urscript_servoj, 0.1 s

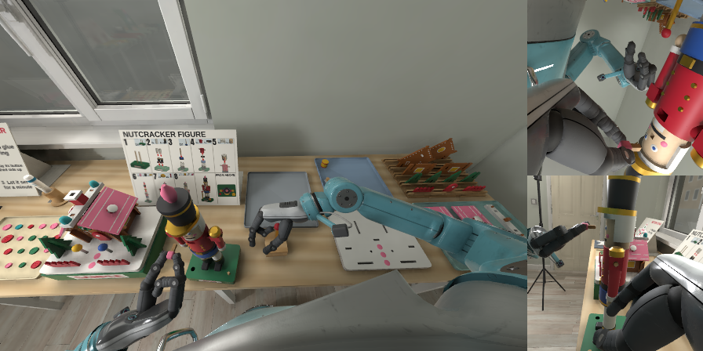R joints 17 52 -39 132 87 -46 1, 263 -57 201, -37 56 -74, 61 75 26, 10, tips 15 29 124, 15 64 125, 7 44 74. L joints -39 28 -4 131 140 -52 132, 256 118 274, 78 -38 50, 41 91 6, 1, tips 15 -35 125, 16 -58 126, 6 -44 67. Torso joints 418. Base. Head -16 48. Camera 111 -22 623, 64 -18 -74, -28 -96 0
servoj([0.2995, 0.9065, -0.6878, 2.3018, 1.5156, -0.8070, 0.0205]) # right
rq_move(229) # right
set_thumb([0.015, 0.029, 0.124]) # right
set_index([0.015, 0.064, 0.125]) # right
set_middle([0.007, 0.044, 0.074]) # right
servoj([-0.6792, 0.4861, -0.0712, 2.2811, 2.4453, -0.9136, 2.3092]) # left
rq_move(253) # left
set_thumb([0.015, -0.035, 0.125]) # left
set_index([0.016, -0.058, 0.126]) # left
set_middle([0.006, -0.044, 0.067]) # left
set_torso([0.418])
set_base([0.000, 0.000, 0.0000])
set_head([-0.2787, 0.8394])

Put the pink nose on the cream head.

servoj([0.3003, 0.9054, -0.6880, 2.3010, 1.5151, -0.8073, 0.0213]) # right
set_thumb([0.015, 0.030, 0.124]) # right
set_middle([0.006, 0.044, 0.074]) # right
servoj([-0.6404, 0.4794, -0.1405, 2.2709, 2.4198, -0.8545, 2.3549]) # left
rq_move(254) # left
set_thumb([0.015, -0.041, 0.123]) # left
set_index([0.017, -0.052, 0.124]) # left
set_middle([0.006, -0.044, 0.066]) # left
